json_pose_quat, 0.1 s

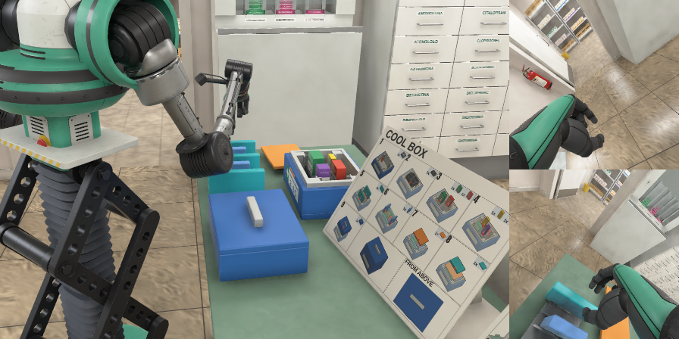R 480 -67 151, 0 0 -100, 73 68 0, 35, tips 15 21 124, 24 71 125, 7 70 125, -10 40 66, -21 39 59. L 381 546 172, 0 0 -100, -70 -71 0, 11, tips 16 -28 124, 15 -66 126, 6 -43 74, -10 -40 66, -21 -40 60. Base. Camera -587 -923 630, 74 53 -41, 59 -81 1
{"right": {"position": [0.480, -0.067, 0.151], "rotation": [0.000, -0.400, -0.916, 0.002], "gripper": 0.035, "thumb": [0.015, 0.021, 0.124], "index": [0.024, 0.071, 0.125], "middle": [0.007, 0.070, 0.125], "ring": [-0.010, 0.040, 0.066], "little": [-0.021, 0.039, 0.059]}, "left": {"position": [0.381, 0.546, 0.172], "rotation": [0.002, 0.926, -0.378, 0.000], "gripper": 0.011, "thumb": [0.016, -0.028, 0.124], "index": [0.015, -0.066, 0.126], "middle": [0.006, -0.043, 0.074], "ring": [-0.010, -0.040, 0.066], "little": [-0.021, -0.040, 0.060]}, "base": [0.000, 0.000, 0.000]}

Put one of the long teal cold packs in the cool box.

{"right": {"position": [0.480, -0.064, 0.148], "rotation": [0.000, -0.400, -0.916, -0.001], "gripper": 0.031, "thumb": [0.015, 0.025, 0.124], "index": [0.024, 0.070, 0.125], "middle": [0.007, 0.069, 0.125], "ring": [-0.011, 0.040, 0.066]}, "left": {"position": [0.381, 0.545, 0.172], "ring": [-0.010, -0.040, 0.065]}}
